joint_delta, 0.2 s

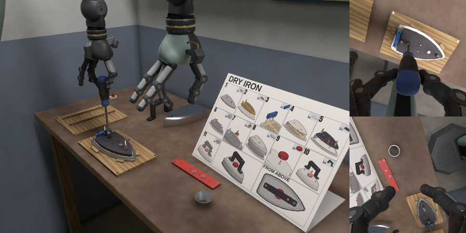R joints 125 63 -133 134 -72 4 1, 380 -311 304, 0 0 -100, -91 43 0, 36, tips 0 -28 145, 23 102 130, 0 26 146, -23 102 129. L joints 110 15 -129 110 -53 7 -81, 461 77 236, 0 0 -100, 14 -99 0, 23, tips 0 21 144, 23 -78 145, 0 -19 146, -23 -77 145. Torso joints 900. Base. Camera -101 -686 550, 70 57 -43, 63 -78 -1

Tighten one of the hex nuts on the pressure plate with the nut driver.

R501501500500499501499501t500499500i500501500m500500500r500501499 L511491487502514506228485t500472486i500499500m500540477r500500500 B500500500
